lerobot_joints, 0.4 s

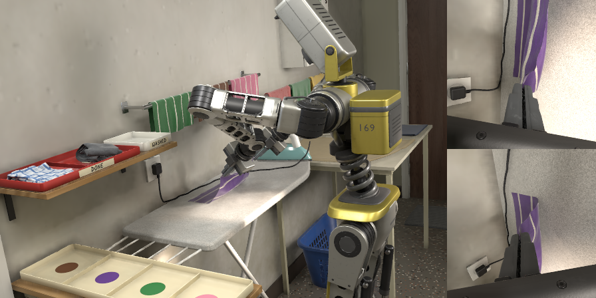R joints 100 57 -125 130 20 -53 1, 466 -177 1002, 74 19 -65, -63 -16 -76, 2. L joints 106 21 -128 123 28 -65 26, 464 40 1003, 74 -18 -65, -63 15 -76, 2. Torso joints 488. Base. Camera -519 1482 1513, 55 -80 -24, -84 -54 -10
{"right_j1.pos": 99.6, "right_j2.pos": 57.1, "right_j3.pos": -125.1, "right_j4.pos": 130.4, "right_j5.pos": 19.7, "right_j6.pos": -52.8, "right_j7.pos": 1.0, "right_grip.pos": 2, "left_j1.pos": 105.6, "left_j2.pos": 20.6, "left_j3.pos": -128.2, "left_j4.pos": 123.0, "left_j5.pos": 28.2, "left_j6.pos": -65.2, "left_j7.pos": 25.8, "left_grip.pos": 1, "t1.pos": 487.5, "forward.pos": 0.0, "left.pos": 0.0, "turn_left.pos": 0.0}

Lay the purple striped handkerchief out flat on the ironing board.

{"right_j1.pos": 90.3, "right_j2.pos": 58.9, "right_j3.pos": -124.2, "right_j4.pos": 134.6, "right_j5.pos": 10.7, "right_j6.pos": -57.7, "right_j7.pos": 3.6, "right_grip.pos": 0, "left_j1.pos": 97.8, "left_j2.pos": 20.1, "left_j3.pos": -127.9, "left_j4.pos": 126.3, "left_j5.pos": 22.6, "left_j6.pos": -72.5, "left_j7.pos": 28.0, "left_grip.pos": 0, "t1.pos": 481.3, "forward.pos": 0.2, "left.pos": 0.0, "turn_left.pos": 0.0}
